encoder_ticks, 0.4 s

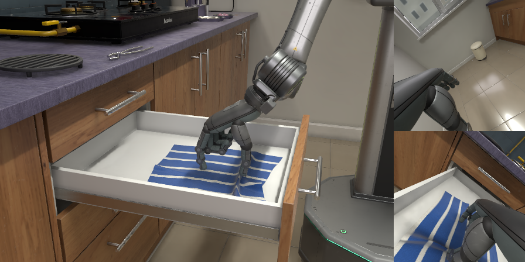R joints 14 17 96 -21 -108 82, 546 -471 609, 0 0 -100, 1 -100 0, 49, tips 18 10 148, 18 102 149, 7 52 88, -12 48 78, -25 46 71. L joints 45 19 103 16 -109 16, 729 266 912, 0 0 -100, -100 0 0, 114, tips 18 13 147, 25 -124 148, 5 -125 149, -15 -125 145, -33 -123 122. Torso joints 624. Camera 1328 -280 998, -89 -29 -35, -31 95 1
2202,2236,3144,1806,817,2986,49,18,10,148,18,102,149,7,52,88,-12,48,78,-25,46,71,2558,2266,3219,2235,811,2227,114,18,13,147,25,-124,148,5,-125,149,-15,-125,145,-33,-123,122,624

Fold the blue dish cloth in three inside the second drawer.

2259,2305,3025,1874,895,2981,50,18,9,148,18,102,149,7,52,88,-12,48,78,-26,47,71,2558,2266,3219,2235,811,2227,114,18,13,147,25,-124,148,5,-125,149,-15,-125,145,-33,-123,122,624
